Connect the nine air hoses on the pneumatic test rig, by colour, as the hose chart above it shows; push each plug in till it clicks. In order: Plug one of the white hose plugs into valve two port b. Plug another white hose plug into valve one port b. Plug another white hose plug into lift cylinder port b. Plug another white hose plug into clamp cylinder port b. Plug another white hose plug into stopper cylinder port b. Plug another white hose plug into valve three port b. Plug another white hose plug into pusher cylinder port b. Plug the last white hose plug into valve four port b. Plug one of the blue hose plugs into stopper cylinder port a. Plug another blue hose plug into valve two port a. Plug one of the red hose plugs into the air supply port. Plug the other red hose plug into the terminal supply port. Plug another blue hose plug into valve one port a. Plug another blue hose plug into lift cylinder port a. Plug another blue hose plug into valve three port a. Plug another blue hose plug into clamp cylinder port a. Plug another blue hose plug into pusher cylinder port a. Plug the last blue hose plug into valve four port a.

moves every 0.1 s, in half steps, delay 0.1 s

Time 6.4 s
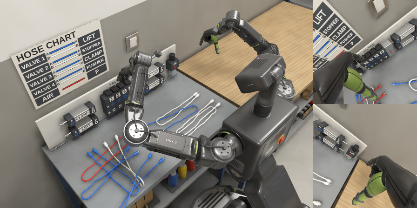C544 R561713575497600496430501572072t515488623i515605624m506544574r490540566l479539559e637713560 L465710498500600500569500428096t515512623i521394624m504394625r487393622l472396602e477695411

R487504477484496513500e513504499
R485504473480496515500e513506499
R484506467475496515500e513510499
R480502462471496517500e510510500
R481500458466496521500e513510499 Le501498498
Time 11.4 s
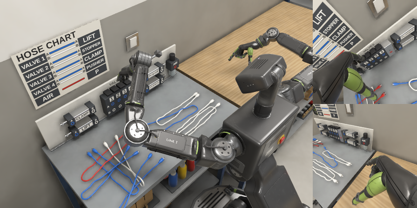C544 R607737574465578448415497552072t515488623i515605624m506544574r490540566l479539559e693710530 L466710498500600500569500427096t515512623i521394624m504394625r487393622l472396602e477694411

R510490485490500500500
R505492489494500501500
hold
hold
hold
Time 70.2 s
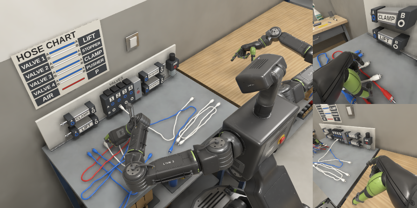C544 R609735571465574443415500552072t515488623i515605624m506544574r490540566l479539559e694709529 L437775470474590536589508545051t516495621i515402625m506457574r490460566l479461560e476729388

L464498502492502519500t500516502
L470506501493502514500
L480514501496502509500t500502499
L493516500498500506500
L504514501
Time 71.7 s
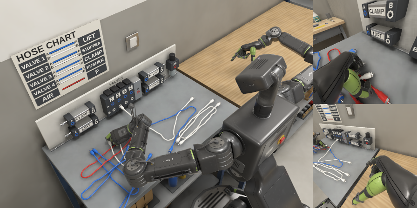C544 R609735571465574443415500552072t515488623i515605624m506544574r490540566l479539559e694709529 L439782477477590537590505544023t517481607i517428608m506457574r490460566l479461560e475732394

L494516501506500492500t500497499i500504500
L497518498502500497500
L499518497t500501500
L501522498t500498500i500504500
L501522498t500497501i500504501
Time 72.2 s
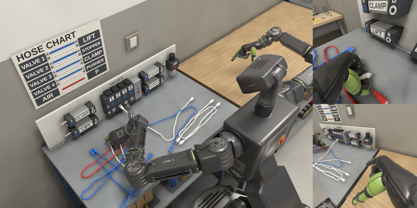C544 R610735571465574443415499552072t515488623i515605624m506544574r490540566l479539559e694709529 L438784477479589540590502544017t517476606i517432607m506457574r490460566l479461560e476733394

Lt500496500
Lt501496500i500503501
Lt501496500i500503501
Li500503501
Lt500497500i500503502
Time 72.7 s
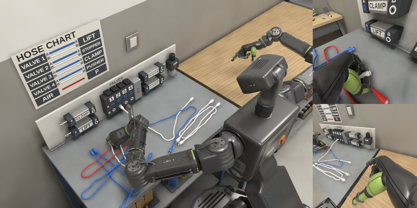C544 R610735571465574443415499552072t515488623i515605624m506544574r490540566l479539559e694709529 L438785477479590539590502544008t518471607i518439607m506457574r490460566l479461560e476734394

Lt500497500i500503501
Lt499498500i500505500
Lt499501500i500505500
Lt500496498i501504498
Lt501488495i502509494m500500498r500499498l501499498
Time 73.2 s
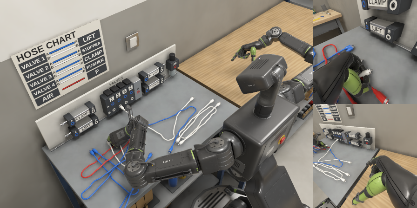C544 R609735571465574443415500552072t515488623i515605624m506544574r490540566l479539559e694709529 L438786477481590540590500544006t518470606i518443608m506457574r490460566l479461560e476734394

Lt501482492i503514490m500500497r500500497
Lt501481491i503516490m500500497r500500497l501500497
Lm500500497r500500497l500500497
Li503516490m500500497r500500497
Lt501482491m500500497r500500497l500500498
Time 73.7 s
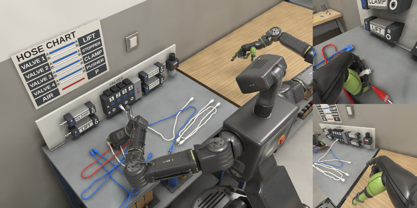C544 R609735571465574443415500552072t515488623i515605624m506544574r490540566l479539559e694709529 L438786477481590540590500544002t519467606i519443608m507456569r490460562l479461556e476734394

Li503517489m500500497r500500497l501499498
hold
Lm500500497r500499497l500499498
L498502496
L498496496
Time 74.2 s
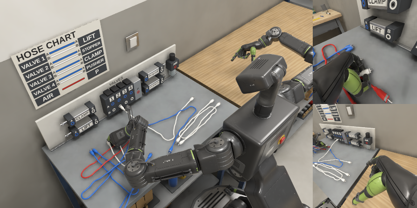C544 R609735571465574443415500552072t515488623i515605624m506544574r490540566l479539559e694709529 L438786477481590540590500544002t519466606i519443608m507456565r490459558l479459553e476734394

L498486496m500499498r499499498l500499498
L499472497
L499462497
L499466497r500498499
L501474498e498488499
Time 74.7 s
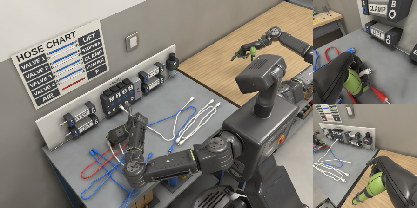C544 R609735571465574443415500552072t515488623i515605624m506544574r490540566l479539559e694709529 L438780477481590540590500544002t518466606i519443608m507455563r490458556l478458551e475732393

L501486498e498488499
hold
hold
hold
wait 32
L501490503501498498500
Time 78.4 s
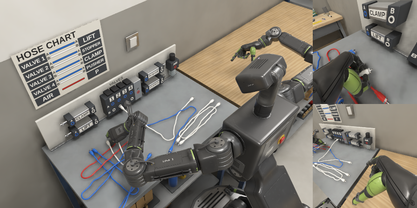C544 R609735571465574443415500552072t515488623i515605624m506544574r490540566l479539559e694709529 L438778477481590540590500544002t518466606i519443608m507455563r490457556l478458551e475730393

L502476508503496495500
L505454521506494492500
L507436532509488487500
L510434548514482480500
L514442565518478474500
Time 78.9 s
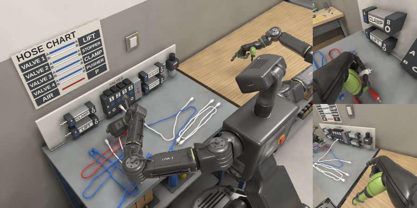C544 R609735571465574443415500552072t515488623i515605624m506544574r490540566l479539559e694709529 L439768483485589544586490550002t518466606i519443608m507455563r490457556l478458551e474727401

L515472573520476470500
L514504575522476471500e505504574
L507532563519480476500e508514559
L500542553514486483500e510518546
L490538536508492491500
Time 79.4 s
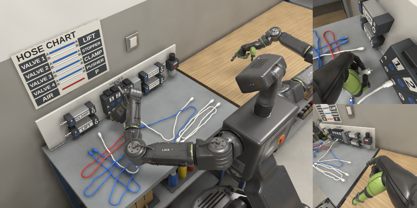C544 R609735571465574443415500552072t515488623i515605624m506544574r490540566l479539559e694709529 L443767503496582557568461561002t517466606i519443608m507455563r490457556l478458551e475730418

L483526525
L485514514502498501500
L493506507
L496502502
hold
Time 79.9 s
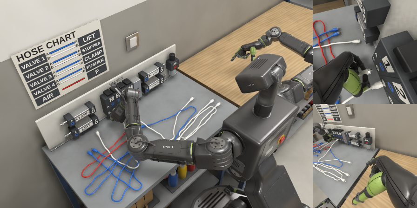C544 R609735571465574443415500552072t515488623i515605624m506544574r490540566l479539559e694709529 L440773509496581559566458562002t517466606i519443608m507455563r490457556l478458551e477731423

hold
hold
hold
hold
hold
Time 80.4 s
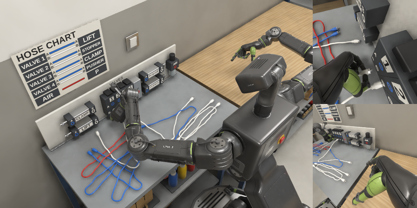C544 R609735571465574443415500552072t515488623i515605624m506544574r490540566l479539559e694709529 L439773509496581559566458562002t517466606i519443608m507455563r490457556l478458551e477731423

hold
hold
L497498501496498495500
L495500504493498493500
L493502507491498492500
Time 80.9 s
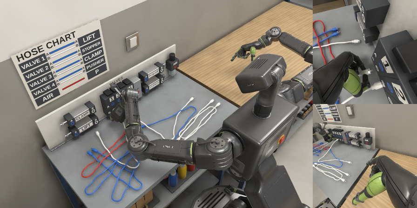C544 R609735571465574443415500552072t515488623i515605624m506544574r490540566l479539559e694709529 L439773509497582557564458564002t517466606i519443608m507455563r490457556l478458551e477731426

L493500507491498492500
L494498505
L493498503
L494496501
L497494501
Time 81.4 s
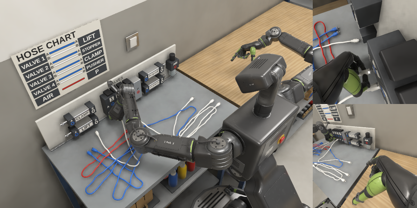C544 R609735571465574443415500552072t515488623i515605624m506544574r490540566l479539559e694709529 L437773511500584554562458566002t517466606i519443608m507455563r490457556l478458551e479729431

L500492500
L498492499
L498492499
L500492500
L500492500
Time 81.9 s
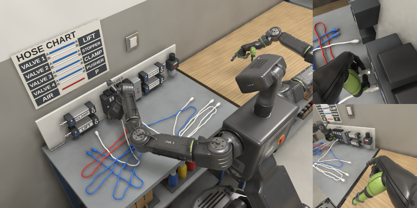C544 R609735571465574443415500552072t515488623i515605624m506544574r490540566l479539559e694709529 L437772511500585553562458566002t517466606i519443608m507455563r490457556l478458551e479729431

L499490502
L499492502
L499494502
L499496502t505483491
hold
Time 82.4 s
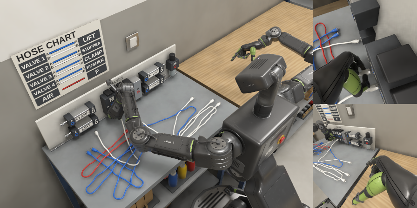C544 R609735571465574443415500552072t515488623i515605624m506544574r490540566l479539559e694709529 L437772512500585553562458567002t517466606i519443608m507455563r490457556l478458551e479729432

hold
hold
hold
hold
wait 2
L497494505
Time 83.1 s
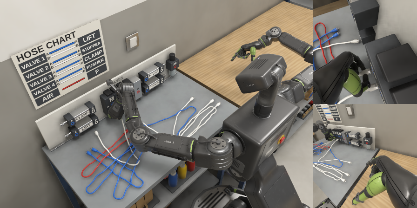C544 R609735571465574443415500552072t515488623i515605624m506544574r490540566l479539559e694709529 L437772512500585553562458566002t518466606i519443608m507455563r490457556l478458551e479729432

L496494509
L495492511
L492490512
L487490515
L485490519
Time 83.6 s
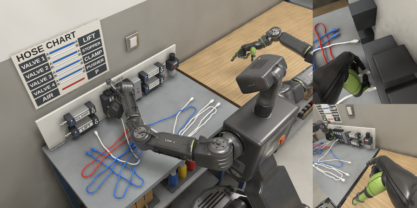C544 R609735571465574443414500552072t515488623i515605624m506544574r490540566l479539559e694709529 L436772513500585553561458567002t517465606i518442608m507455563r490457556l478458551e480728435

L489494516t503483490
L493496514
hold
hold
hold
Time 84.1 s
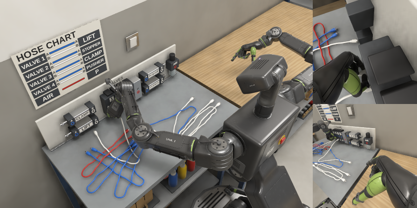C544 R609735571465574443415499552072t515488623i515605624m506544574r490540566l479539559e694709529 L435772514500585553561458567001t515465605i518442608m507455563r490457556l478458551e480728436

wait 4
L498496503505500503500
L502496497507496507500
L505496493509496508500
L503496492509496508500
hold
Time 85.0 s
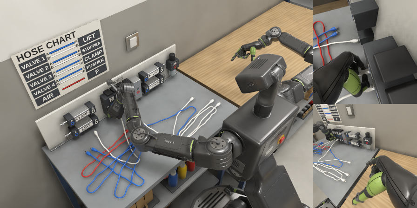C544 R609735571465574443415500552072t515488623i515605624m506544574r490540566l479539559e694709529 L435772514494582557562458566001t517465605i519442608m507455563r490457556l478458551e478730431

L503496495
L503496495502500501500
hold
hold
hold
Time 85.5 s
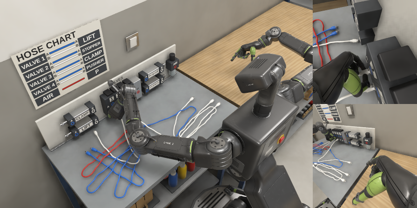C544 R609735571465574443415500552072t515488623i515605624m506544574r490540566l479539559e694709529 L435772513493581559562458566002t517465606i519442609m507455563r490457556l478458551e478730430

hold
L502496494
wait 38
Lt503483491i504519488
Lt502489494i502513492m500500502r500501502l500501501
Lt501499499i500500497m500501507r500501503l501502505
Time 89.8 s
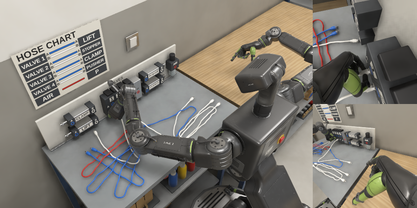C544 R609735571465574443415500552072t515488623i515605624m506544574r490540566l479539559e694709529 L435772513493581559562457566002t517465606i519442609m507455563r490457556l478459551e478730430

Lt500507501i499491499m500500508r500503508l501503506
Li496490499r500502506l501501507
Lt499509502i497491500m500500505
Lt500504500i498497500r500500504
Lr500500503
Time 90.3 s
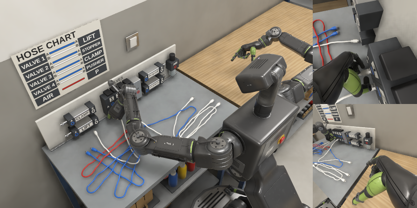C544 R609735571465574443415500552072t515488623i515605624m506544574r490540566l479539559e694709529 L436772513492580559562458566016t517474607i517431608m507456573r490460564l479461559e478730429

Ll500500501
Li500501500
Lm499500501r500500501
L501494496
L504488491
L509474480
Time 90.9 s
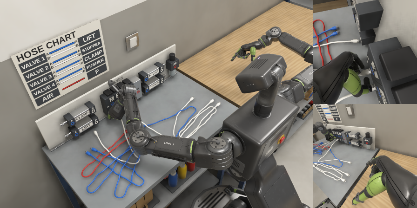C544 R609735571465574443415500552072t515488623i515605624m506544574r490540566l479539559e694709529 L436771513492581559562458566015t517474606i517432608m506456574r490460566l479461560e478730429

L510462471500500500500e489484473
L504448462496504502500e487472469
L492440456493508507500
L472446449488514514500
L453462441483520518500
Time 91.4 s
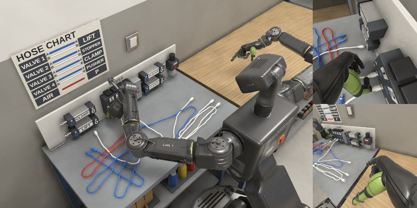C544 R609735571465574443415500552072t515488623i515605624m506544574r490540566l479539559e694709529 L436759504491582556566463565015t517474606i517432608m506456574r490460566l479461560e475724420

L442488436481524521500
L439514434481526524500
L444542437483524522500
L451560447486520520500e498514453
L461568458489516516500
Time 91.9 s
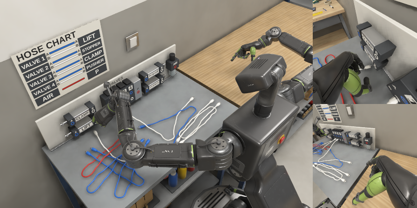C544 R609735571465574443415500552072t515488623i515605624m506544574r490540566l479539559e694709529 L421763486485589543584488553015t517474606i517432608m506456574r490460566l479461560e474725405

L468562466493512514500
L478544475495508511500
L489522485
L496508492499502502500
hold
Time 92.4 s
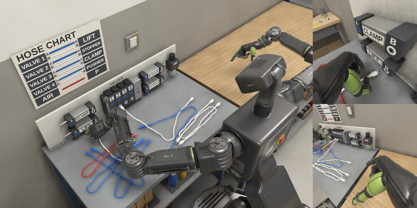C544 R609735571465574443415500552072t515488623i515605624m506544574r490540566l479539559e694709529 L414775480481590540589499545015t517474606i517432608m506456574r490460566l479461560e474729401

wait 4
L500496500
hold
L501498498
hold
hold
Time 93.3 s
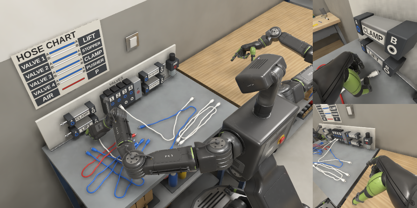C544 R609735571465574443415500552072t515488623i515605624m506544574r490540566l479539559e694709529 L414775480481590539589499545015t517474606i517432608m506456574r490460566l479461560e474729401

hold
hold
L501498498
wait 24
L497506505500496500500
L492516512500490500500
L486530520499484502500
L483538525501480503500
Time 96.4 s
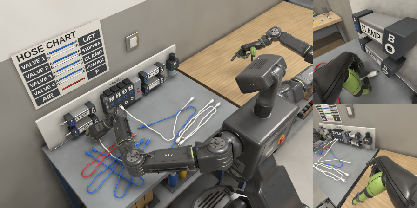C544 R609735571465574443415500552072t515488623i515605624m506544574r490540566l479539559e694709529 L412779482478590538586500551015t517474606i517432608m506456574r490460566l479461560e474731407

L486538520502484501500
L493530510500492500500
L499518502
L499510497
hold
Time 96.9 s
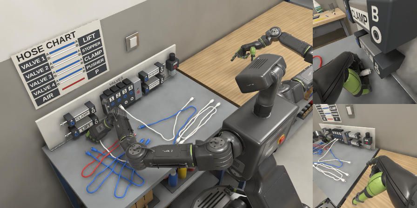C544 R609735571465574443415500552072t515488623i515605624m506544574r490540566l479539559e694709529 L410786486475590536582500557015t517474606i517432608m506456574r490460566l479461560e476734414

Lm501500500
Lt500495500i501505500
hold
Li501505500
Li500505500
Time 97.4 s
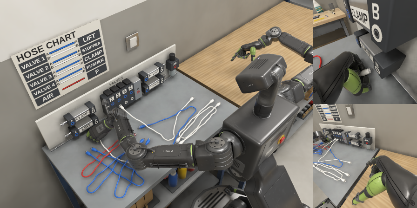C544 R609735571465574443415500552072t515488623i515605624m506544574r490540566l479539559e694709529 L410786486475590536582500557008t518470606i518437608m507456574r490460566l479461560e476735414

Lt500499500i500505500
Lt500498500i501505500
Lt500497500i500500499
Lt500498500i500501500
Lt500495497i501507496m499500499r500500498l500500499
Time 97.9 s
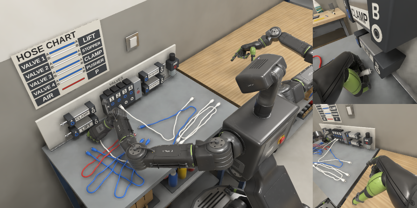C544 R609735571465574443415500552072t515488623i515605624m506544574r490540566l479539559e694709529 L410786486475590536582500557005t518468607i518440608m507456574r490460566l479461560e476735414

L505494493t501489494i503514493m500500497r500500497l500500497
L510484490t502484491i504517490l501500497
L514468483t501488494i501512493m500500497r500500497
L515460481t501493497i498507496m500500497r500500497l501499497e494478474
L511464484t501494497i501506497m500500497
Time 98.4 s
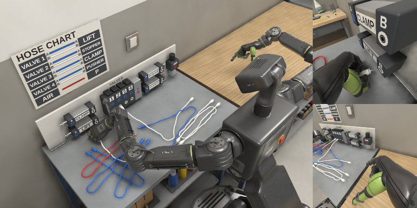C544 R609735571465574443415500552072t515488623i515605624m506544574r490540566l479539559e694709529 L413781483475590536582500557002t518466606i518443607m506456570r490460562l479460556e475732410

L504474491m500500497r500500497
L501486496t501495497m500500497r500500497l500500498
L501494498
Lm500500497r500499497l500500498
hold
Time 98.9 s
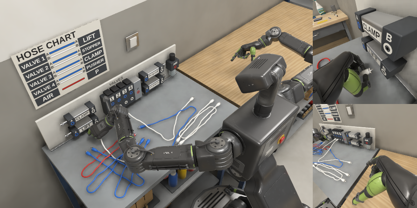C544 R609735571465574443415500552072t515488623i515605624m506544574r490540566l479539559e694709529 L413778482475590536582500557002t518466606i519442608m507456566r490460558l479460553e474730408

hold
Lm500499498r499499499l500499499
hold
hold
Lr500498499l500499499
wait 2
L506490495503498499500
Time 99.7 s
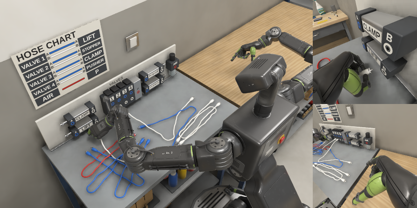C544 R609735571465574443415500552072t515488623i515605624m506544574r490540566l479539559e694709529 L413778482475590536582500557003t518466606i519442608m507455563r490457556l478458551e474730408

L515476489506496495500
L526452484511494488500
L535434480514492483500
L535442488520490475500t500494497i501509495
L530468499527486468500t500493496i501510494
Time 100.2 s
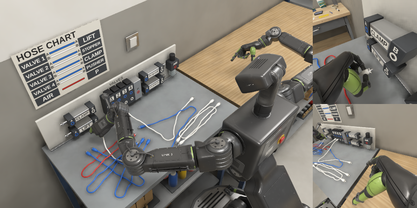C544 R609735571465574443415500552072t515488623i515605624m506544574r490540566l479539559e694709529 L420767480481588543578487561003t518466606i519442608m507455563r490457556l478458551e474727402

L515512517527486468500t500494497
L498546530523488474500t501495498i502508496e502514518
L486550534516494484500t501494497i502509495
L479536527507498493500t501492496i502511494
L483520518t501490494i502512492
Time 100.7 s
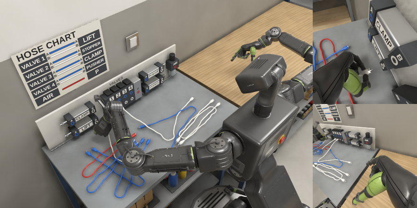C544 R609735571465574443415500552072t515488623i515605624m506544574r490540566l479539559e694709529 L421773487495581559566458562003t518466606i519442608m507455563r490457556l478458551e474730407

L492508509t502488493i503514491
L496500502t501489494i503513492
L498498499t501494498i502508496r500500499
Lt500496498i501507496
hold
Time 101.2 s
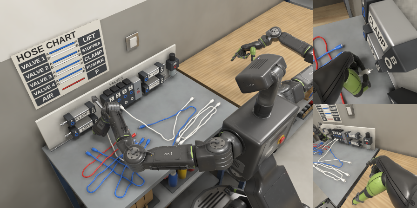C544 R609735571465574443415500552072t515488623i515605624m506544574r490540566l479539559e694709529 L419775489496581559566458562003t518466606i519442608m507455563r490457556l478458551e474730409

hold
hold
hold
hold
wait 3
L494500501496500495500
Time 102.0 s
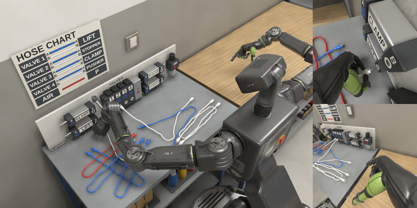C544 R609735571465574443415500552072t515488623i515605624m506544574r490540566l479539559e694709529 L419775489496581559566458562003t518466606i518442608m507455563r490457555l478458551e474730409

L492502504493504493500
L492500509491506492500
L491500506491504492500
L492500504
L493498503
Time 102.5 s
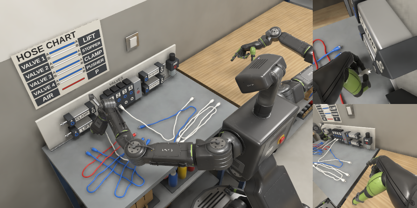C544 R609735571465574443415500552072t515488623i515605624m506544574r490540566l479539559e694709529 L417776491503584554565457563003t518466606i518442608m507455563r490457555l478458551e475729417

L494494501500500500500
L497492501
L498494499
L498494499
L498492499t501494497i502510495
